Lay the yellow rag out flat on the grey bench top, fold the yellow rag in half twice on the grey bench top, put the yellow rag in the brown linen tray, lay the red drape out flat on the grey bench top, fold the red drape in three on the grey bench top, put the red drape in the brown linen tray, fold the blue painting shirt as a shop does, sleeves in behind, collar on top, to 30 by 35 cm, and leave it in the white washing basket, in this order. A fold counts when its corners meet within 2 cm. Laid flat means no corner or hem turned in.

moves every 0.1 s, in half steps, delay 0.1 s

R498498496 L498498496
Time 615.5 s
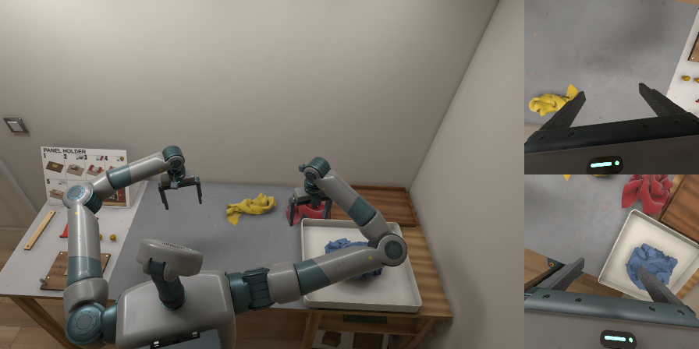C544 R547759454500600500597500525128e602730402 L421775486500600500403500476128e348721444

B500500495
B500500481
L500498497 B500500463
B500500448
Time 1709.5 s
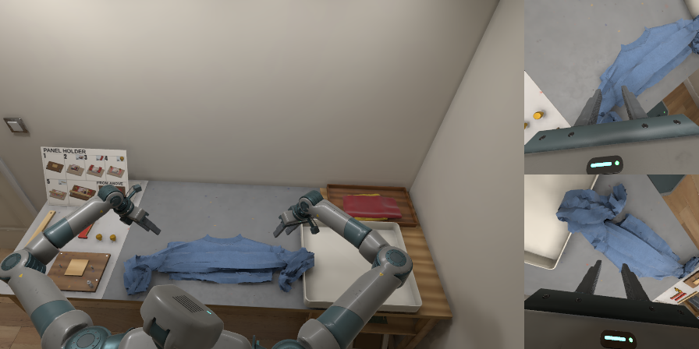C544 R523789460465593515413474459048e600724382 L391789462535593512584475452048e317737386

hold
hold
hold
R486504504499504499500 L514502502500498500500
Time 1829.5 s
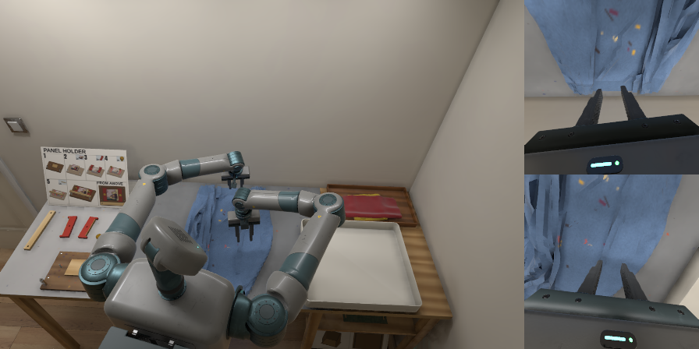C544 R491811465500600500600500508044e563720428 L481803538498594534400500492044e405730480

B500500457
B500500467
B500500478
B500500490
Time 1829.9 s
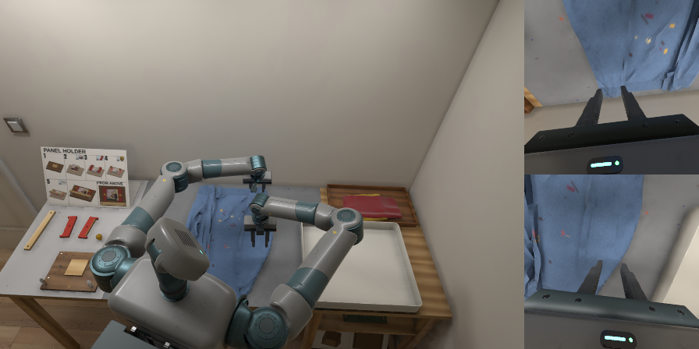C544 R503811459500600500600500498044e571720417 L500803533501594534400500502044e418730483

hold
hold
R499504499 L499504504500500500500
R500510497 L502514510
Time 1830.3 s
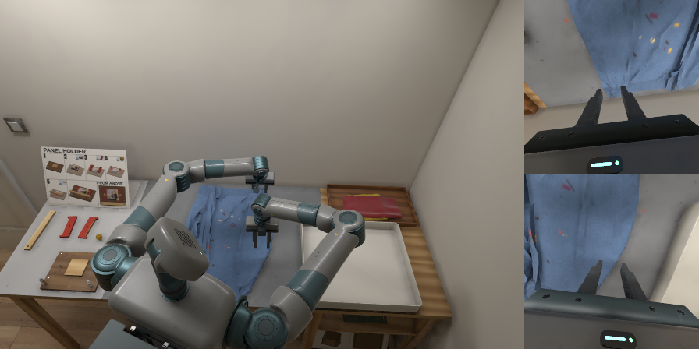C544 R504811459500600500600500497044e572720415 L502803533501594534400500503044e420730483

R498520496501502501500 L504528520500502503500
R497528494500502503500 L504540528
R498534493500504503500 L503546532502502504500
R501538493 L504550534
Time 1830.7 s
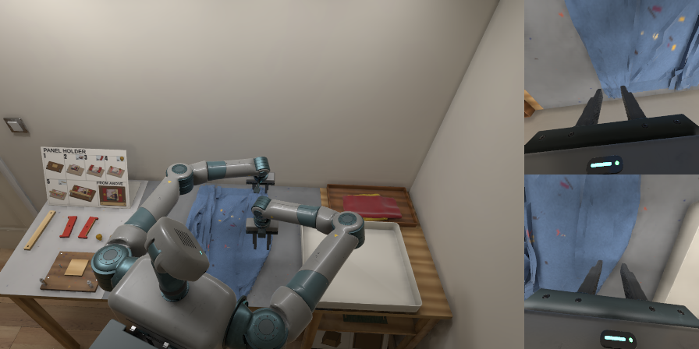C544 R503814459499600500600500497044e572722415 L502808537500594534400499504044e423733482

R501542490501502501500 L503554532502502504500
R501544490501502501500 L506556529
R500544492 L504558525
R498546493 L504560522501500501500
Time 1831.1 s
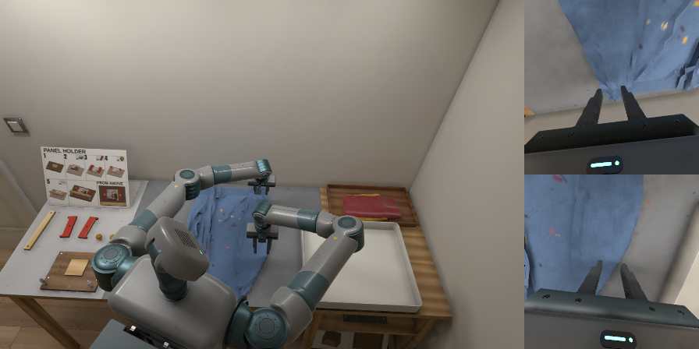C544 R504822457498600500600502495044e573728414 L503818543499594534400497504044e431739479

R500548494 L499562518500500503500
R498548496 L499558516499500501500
R500540497 L498548509
R499528499 L499532504
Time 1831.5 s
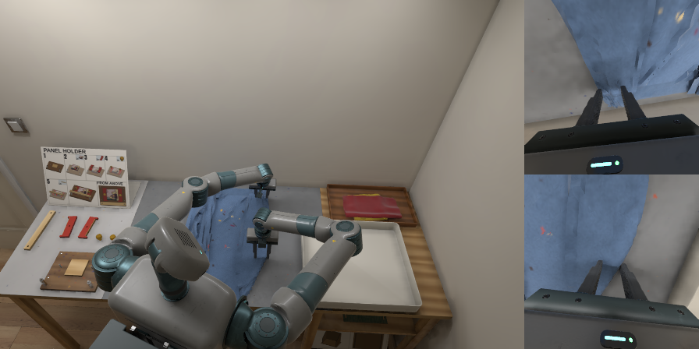C544 R504830457498600500600502495044e572733414 L504828546498594533400496504044e438745474

L499516499500500500500
R497506497
L497498497
hold
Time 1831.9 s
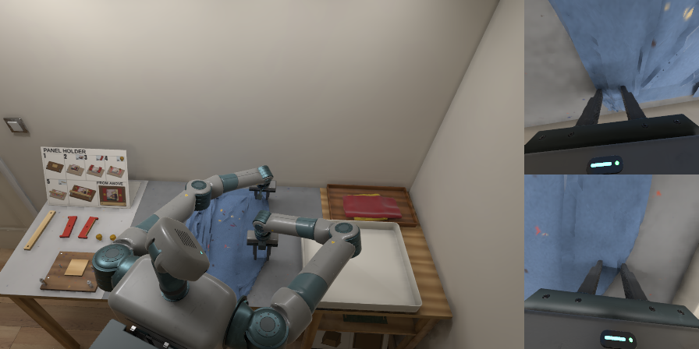C544 R504832457498600500600502495044e572735414 L504831547497594533400496504044e440746473

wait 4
L498496496
hold
hold
R499500499 L498498496
R499502499 L497500497
R499506499 L499504499
R499506499 L497506500
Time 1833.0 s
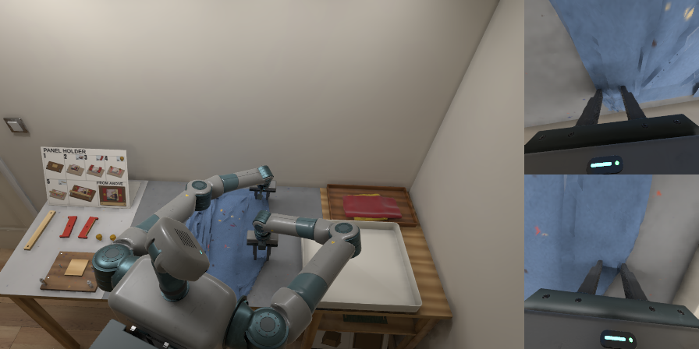C544 R504832457498600500600502495044e572735414 L504831547497594533400496504044e440746473

R499508499 L499506499
R499508499 L496506499
L496506499
hold
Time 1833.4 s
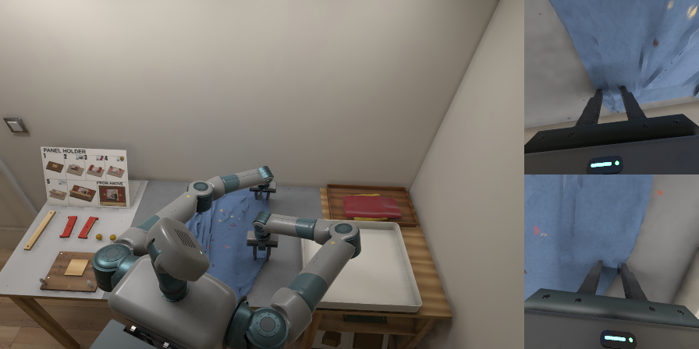C544 R504833457498600500600502495043e572735414 L504832547497594533400496504044e442747472

hold
hold
hold
R500508497500500503500
R500508497500500506500
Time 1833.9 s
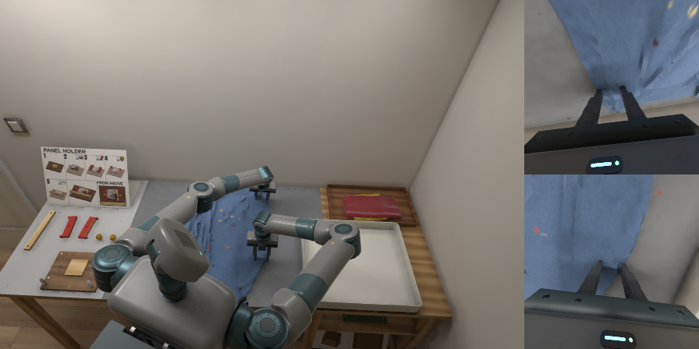C544 R504833457498600500600502495043e572735414 L504832547498594533400496504044e442747472

R500506497500500506500 L496506499
hold
hold
hold
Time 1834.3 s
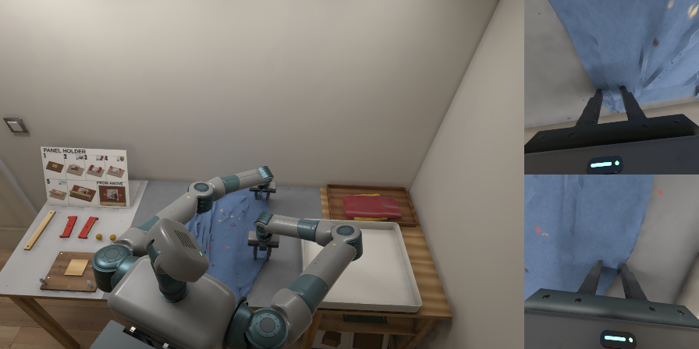C544 R504833457495600501600505495043e573736413 L504832547498594533400496504044e442747472

hold
R499506499499500501490 L496506499500500500490
L494504497500500500490
R496506499 L491506498500500500497
R493506499499500499497 L489506498
